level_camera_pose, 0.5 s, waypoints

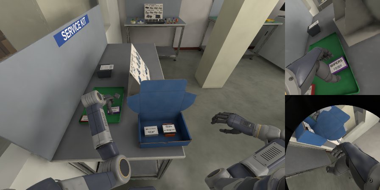R 395 537 305, -29 87 40, -69 -48 53, 44, tips 15 18 125, 21 76 126, 4 77 126, -13 77 122, -27 79 109. L -199 575 460, 14 99 1, 16 -1 -99, 72, tips 15 -3 125, 21 -90 125, 4 -90 126, -12 -91 122, -27 -91 109. Base. Camera 1475, 0 71 71, 100 0 0
R599634326471587540431452553044t500500500i500500500m500500500r500500500l500500500 L450644365514599501516499401072t500500500i500500500m500500500r500500500l500500500 B500500500

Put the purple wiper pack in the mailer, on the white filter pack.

Rm500499500r500499500 L451651367514599502516500401072r500501500l500499500
